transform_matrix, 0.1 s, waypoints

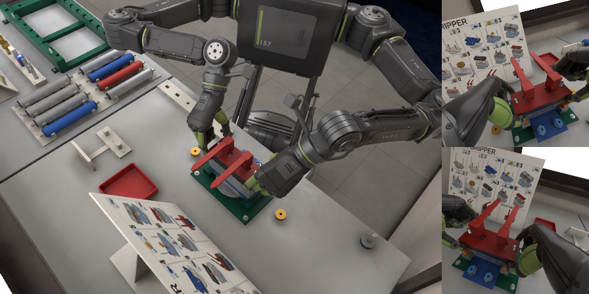R 493 -53 104, 19 40 -90, 91 -42 0, 28, tips 15 17 124, 16 76 125, 7 43 69, -10 40 61, -21 40 55. L 543 56 103, -18 -40 -90, -91 41 0, 28, tips 15 -17 124, 16 -76 125, 7 -44 69, -10 -40 61, -21 -40 55. Base. Camera 931 105 757, -55 -19 -81, -34 94 1
right matrix: 0.381 0.905 0.188 0.493 0.813 -0.425 0.398 -0.053 0.440 0.001 -0.898 0.104; gripper: 0.028; thumb: 0.015 0.017 0.124; index: 0.016 0.076 0.125; middle: 0.007 0.043 0.069; ring: -0.010 0.040 0.061; little: -0.021 0.040 0.055
left matrix: -0.366 -0.912 -0.184 0.543 -0.820 0.410 -0.400 0.056 0.441 0.005 -0.898 0.103; gripper: 0.028; thumb: 0.015 -0.017 0.124; index: 0.016 -0.076 0.125; middle: 0.007 -0.044 0.069; ring: -0.010 -0.040 0.061; little: -0.021 -0.040 0.055
base: 0.000 0.000 0.000

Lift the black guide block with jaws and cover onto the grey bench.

right matrix: 0.380 0.906 0.188 0.493 0.813 -0.424 0.398 -0.053 0.441 0.001 -0.898 0.106; gripper: 0.013; thumb: 0.017 0.042 0.119; index: 0.018 0.050 0.119; middle: 0.007 0.043 0.066; ring: -0.010 0.040 0.058; little: -0.021 0.040 0.053
left matrix: -0.362 -0.913 -0.189 0.543 -0.821 0.408 -0.400 0.055 0.442 0.011 -0.897 0.105; gripper: 0.014; thumb: 0.017 -0.042 0.119; index: 0.018 -0.051 0.119; middle: 0.007 -0.044 0.065; ring: -0.010 -0.040 0.059; little: -0.020 -0.039 0.055
